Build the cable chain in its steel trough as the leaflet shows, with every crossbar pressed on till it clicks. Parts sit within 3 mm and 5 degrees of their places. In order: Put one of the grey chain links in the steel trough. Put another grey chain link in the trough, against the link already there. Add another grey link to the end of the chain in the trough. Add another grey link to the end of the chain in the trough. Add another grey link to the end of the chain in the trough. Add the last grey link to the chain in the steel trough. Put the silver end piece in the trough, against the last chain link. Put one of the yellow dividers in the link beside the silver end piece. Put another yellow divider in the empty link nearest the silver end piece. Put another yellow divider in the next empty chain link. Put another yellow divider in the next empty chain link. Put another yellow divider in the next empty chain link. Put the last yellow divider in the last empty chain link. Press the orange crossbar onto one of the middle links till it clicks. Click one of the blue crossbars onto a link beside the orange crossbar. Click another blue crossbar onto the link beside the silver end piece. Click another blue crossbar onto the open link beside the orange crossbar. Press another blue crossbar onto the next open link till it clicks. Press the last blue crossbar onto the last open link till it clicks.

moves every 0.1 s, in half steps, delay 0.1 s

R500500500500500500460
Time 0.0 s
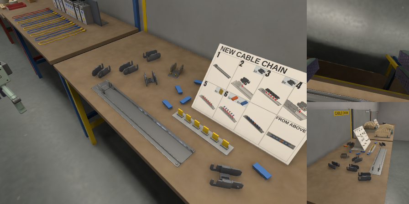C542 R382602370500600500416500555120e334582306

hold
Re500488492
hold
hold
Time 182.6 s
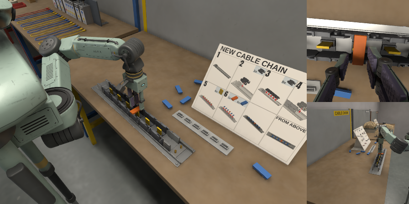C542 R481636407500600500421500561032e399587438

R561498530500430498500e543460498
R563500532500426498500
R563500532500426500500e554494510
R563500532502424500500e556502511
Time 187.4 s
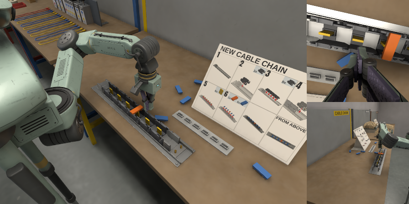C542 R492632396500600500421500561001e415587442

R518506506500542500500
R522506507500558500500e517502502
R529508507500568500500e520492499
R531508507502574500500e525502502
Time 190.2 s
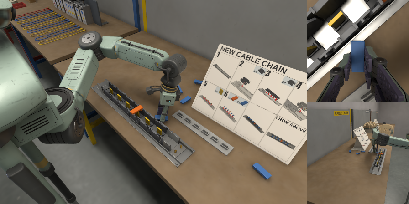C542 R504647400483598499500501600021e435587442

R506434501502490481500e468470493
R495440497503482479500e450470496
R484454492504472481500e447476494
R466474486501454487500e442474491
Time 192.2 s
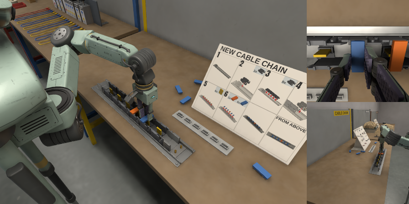C542 R488640392500600500434500575021e411582440

R500516500
hold
R500508500
R500502500
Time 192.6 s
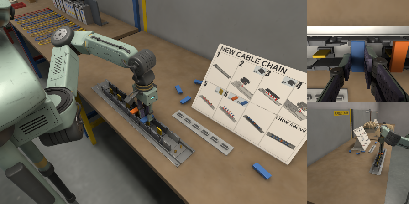C542 R488641392500600500434500575021e411582440

R500494500
R500486500
hold
R500494500
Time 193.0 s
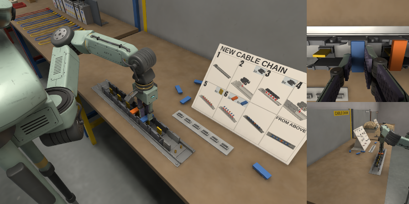C542 R488639392500600500434500575021e411581439

hold
hold
R500506502
R500512502
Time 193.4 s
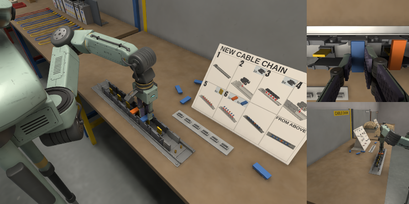C542 R488639392500600500434500575021e411582440

hold
R500502500502498500511
hold
R500500500500500500500
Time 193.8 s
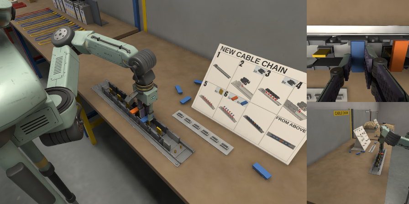C542 R489640392500600501433500575025e412582440

hold
R500498500e499492496
R505486497500504500500
R516476490500510500500
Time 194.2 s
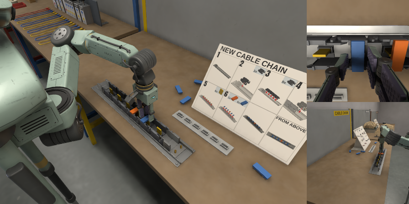C542 R489639392500600500434500575032e412580439

R540478478500520500500
R561484465500530500514
R577492454500540502500
R585496451500544500500e613496489
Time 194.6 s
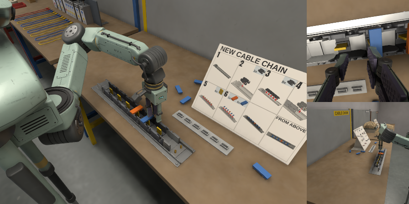C542 R501635385499600500452499588037e430579439

R588500448500546498500e615500480
R588500448500546498500e610506477
R588500448500546498500e606512472
R589500450500546498500e601512465
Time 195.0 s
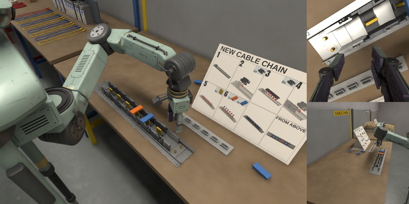C542 R521635374499600500486500599046e454580434

R591500449500548498500e597512458
R589500450500546498500e590512454
R589502450500546498500
R591500449501546498500
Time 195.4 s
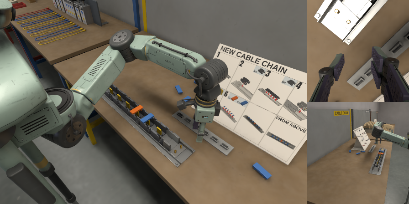C542 R541635362499600500522500598046e476583424

R588500448501546498500
R588502448500546498500e569512436
R591502449500546498500
R591500449500546498500
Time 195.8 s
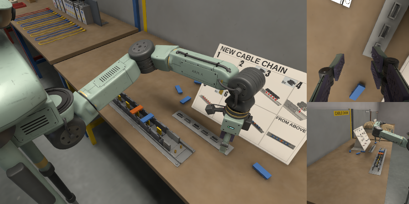C542 R561635351499600500554500584046e493586408

R589502450500546498500
R589502450499546496500e556512410
R578510456501540496500e542508418
R564518466501534496500
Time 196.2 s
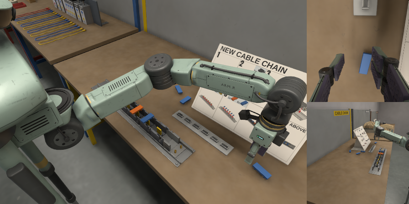C542 R579636340499600500579501561046e505590389

R542526479500522498500
R524528490500510498500
R510518498
hold
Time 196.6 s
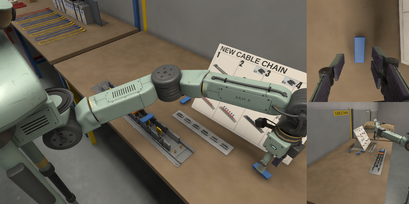C542 R585641336500600500585500552046e508593382

hold
hold
R503518503500500500489
R504536507
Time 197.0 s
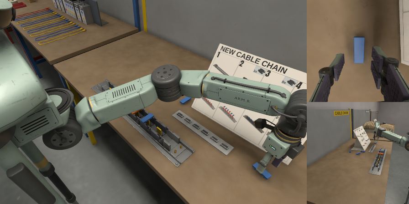C542 R585642337500600500585500553046e508594382

R503540505
R500534502500500500460
R500518500
hold
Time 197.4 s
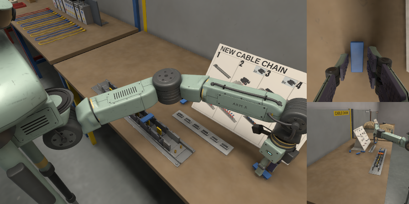C542 R586649338500600500585500553025e509598384

R500500500
hold
hold
R500498500
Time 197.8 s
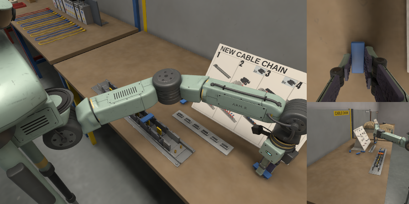C542 R586649338500600500585500553021e509598384

R500482500e499484496
R500464500e498472492
R500444498
R496434501
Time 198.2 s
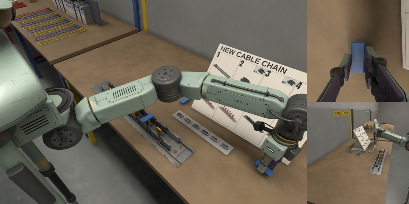C542 R586642338500600500585500553021e508593382

R483440508502506500500
R467458516500516500500
R445474528500528500500
R425488539500536502500e459488584
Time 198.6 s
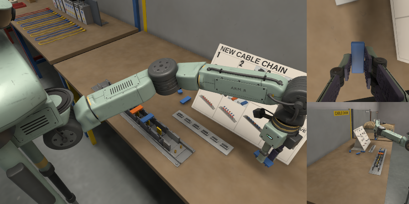C542 R579632341501600500591499542021e504589390

R410496545500540502500e448492593
R406498545499544502500e446500589
R407500547499546502500e442506584
R407500547501544504500e440508576
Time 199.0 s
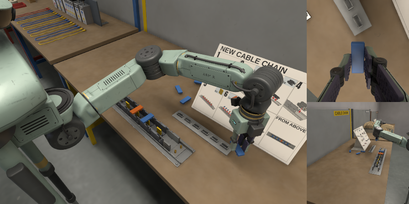C542 R559631351502600500599498511021e492588410

R404500546501544504500e439510570
R406500545501544504500e436514567
R405502548500546502500e425498564
R406502545500546502500e415484558
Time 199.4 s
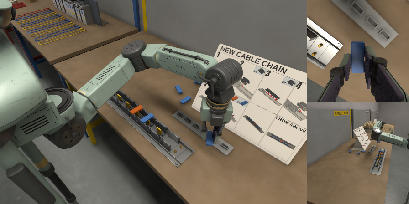C542 R538631361502600500597499478021e477589425

R404500546500544502500e414496554
R406500545499544502500e417512549
R405502548499546504500e406498544
R407502547501544504500e406500537
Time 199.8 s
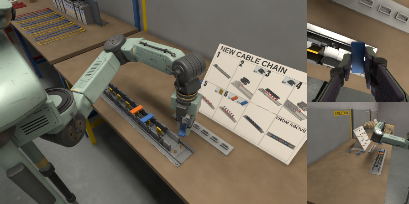C542 R517632371501600500584499446021e457588436

R415502541500540502500e411508532
R428508534500534502500e416496520
R450514524500524502500e437498513
R472516513499514502500e467510508
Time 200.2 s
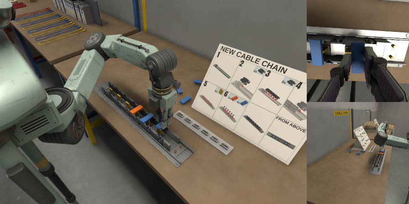C542 R502633378501600500568500427021e439589441

R489512507
R497506503
hold
hold
R500510500
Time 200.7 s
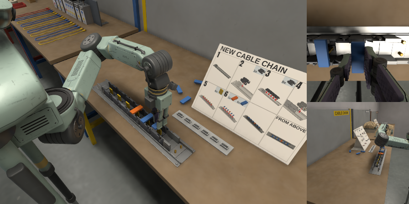C542 R500635379500600499566500425021e437590442

R500518500
R500520500502498500500
R500518500
R500516500
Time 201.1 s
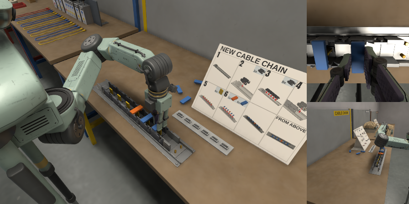C542 R500638379500600500567500426021e437592442

R500516500
R500516500
R500518500
R500518500
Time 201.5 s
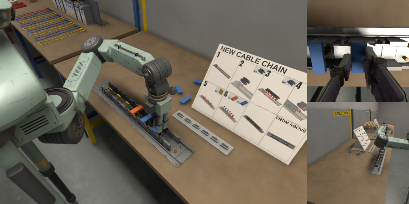C542 R500640379500600500567500426021e437593443

hold
R500510500
R500502500
R500494500e498492499
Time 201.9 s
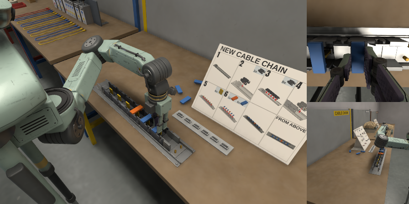C542 R500640379500600500567500426021e437593443

R500488500e498488499
R500488500
hold
hold
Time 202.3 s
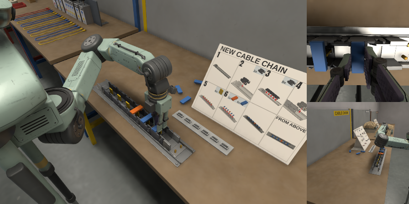C542 R500639379500600500567500426021e437592442

R500504500
R500510500
R500508498
R500502500500500498511
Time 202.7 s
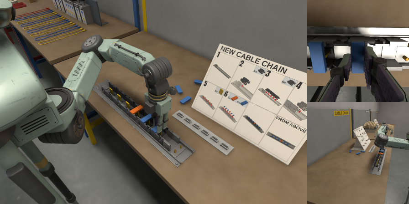C542 R500640379500600500567500426021e437593443

R500500500
hold
hold
R500498502
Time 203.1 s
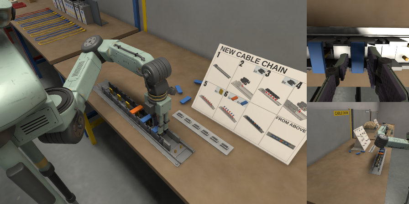C542 R500640379501600500567500426032e437593443

R502488508500498502500
R506478517500494502500
R516476539500484500500
R523482562500472500514e472494503
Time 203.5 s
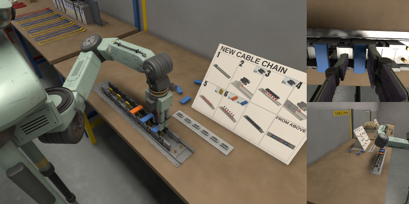C542 R502636384500600500572500430032e435592443

R530490579500464500500e468496504
R534496589500462500500e472496503
R535500592500462500500e480496501
R535500594500460500500e486500501
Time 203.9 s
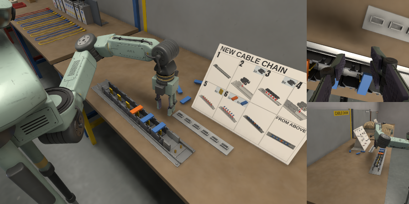C542 R509635403499600499588500453046e430591443

R535500594502458500500e494496499
R535502594502458500500e500498500
R535500592501460498500e506498499
R535500594501460498500e510494498
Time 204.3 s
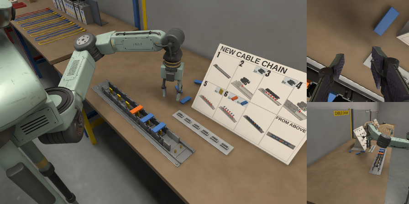C542 R516635424500600499599500483046e430591443

R535500592502460500500
R536502590502460500500
R532512583502464500500
R527520570502470500500e522506499
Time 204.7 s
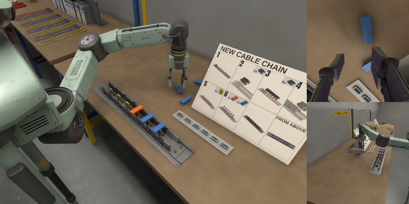C542 R524636443499600499599501512046e435591443

R519526543502482500500e512506499
R509526520504490499500
R503518505
R502504500
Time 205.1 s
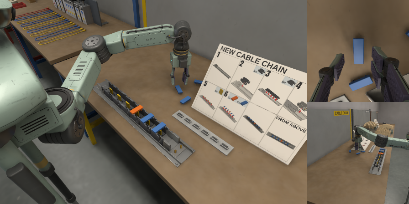C542 R526641449499600500598501522046e437593443

hold
hold
R502520500500498498489
R502538501500496498500
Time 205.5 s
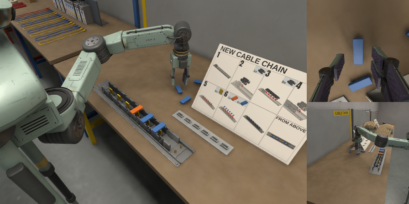C542 R526642449500600500597500522045e437594443

R502542501
R500532500500500500461
R500518500500500500500
R500506500
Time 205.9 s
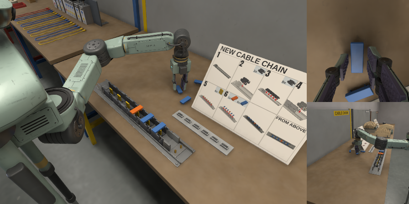C542 R526649450500600500597500523025e437598444

hold
hold
hold
R500498500
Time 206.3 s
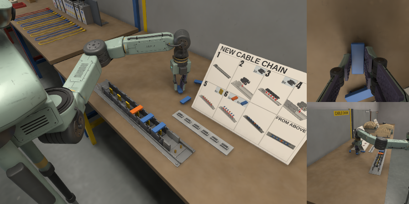C542 R526649450500600500597500524021e437598444

R500482500e503484497
R500462500e503474495
R500444500e502470493
R498434499500498500500
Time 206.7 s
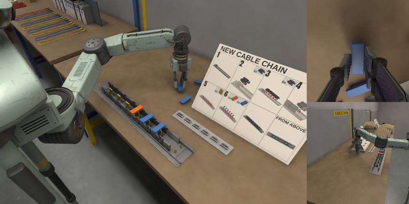C542 R526642450501600500597499524021e437593443

R486442493500488500500
R474456486500474500500
R454476478500456500500e454476499
R439488468498440500500e438476499
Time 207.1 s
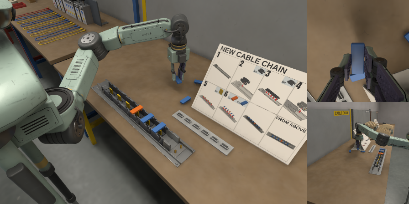C542 R520632446501600501591499542021e431588442

R427496464498430500500e427482497
R423500461498426500500e422480492
R423500461498426500500e422476486
R423500461498426500500e423474482
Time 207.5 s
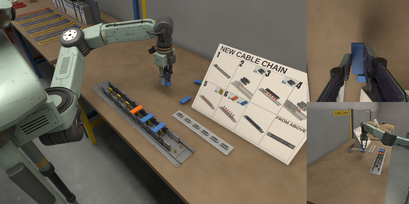C542 R504631438501600501555498583021e414583440

R423500461496426501500e422472476
R420500460496424501500e425490479
R422500459498424500500e428508483
R423502461498424500500e425496473
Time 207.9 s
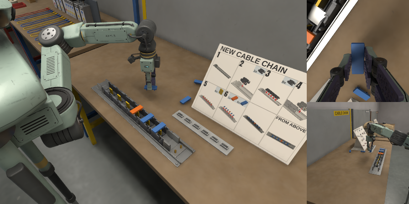C542 R487631429501600501501499600021e397580435

R423502461498426500500
R423500463498428500500e428506468
R432504467498434500500e436516472
R446508472496446501500e447502470
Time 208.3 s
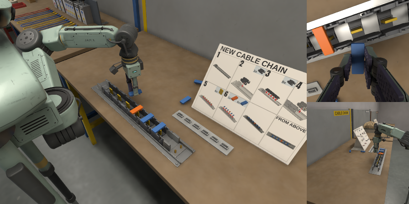C542 R471632421501600501450499586021e381580428

R462514480499462502500
R477516489500480502500
R491512496498492500500
hold
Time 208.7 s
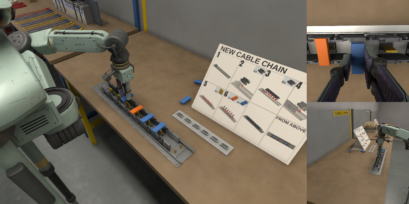C542 R465635418500600500434500575021e375580424

R500500500
hold
R500502500
R498510499
R497518497
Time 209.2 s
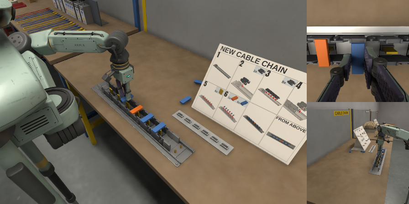C542 R465636418500600500434500575021e375580424

R498520499502500500500
R500520500
R500518500
R500516500
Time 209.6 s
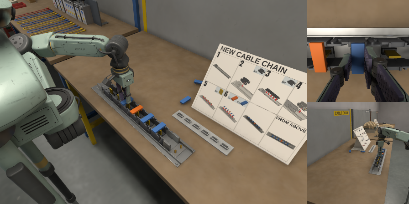C542 R465640418500600501434499575021e375582425

R500514500
R500520500
hold
hold
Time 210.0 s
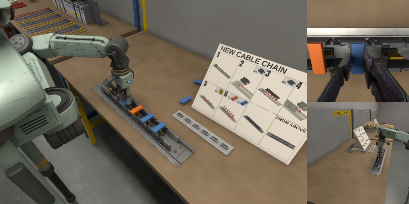C542 R465640418500600501434499575021e375582425

R500512500
R500504500e497496497
R500496500e499490494
R500490500
R500490500
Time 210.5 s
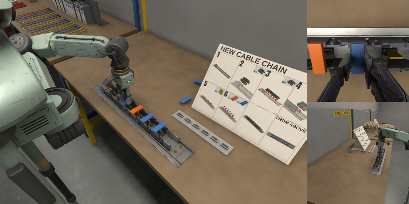C542 R465640418500600501434499575021e375581424

hold
hold
R500506500
R500510500
